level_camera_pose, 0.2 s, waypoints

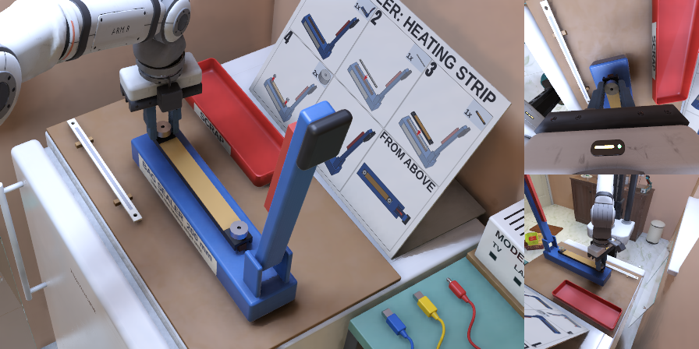R -99 977 935, -1 100 0, 91 1 42, 25. Base. Camera 1077, 4 76 65, 100 -6 0
R475744484499600500591501542025 B500500500

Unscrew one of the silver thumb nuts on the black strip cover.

R475744484500600500563500578000
